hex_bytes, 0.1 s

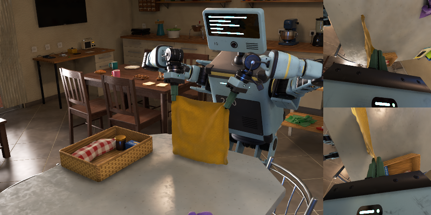R 47 489 1578, -2 94 -35, -58 -30 -76, 2. L 268 472 1408, -44 90 -2, -61 -31 -73, 2. Base. Camera 1685, -1 32 95, 100 3 0

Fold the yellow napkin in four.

81E72678683280580BFF87D671C78A8387FF7C2FFF800800800
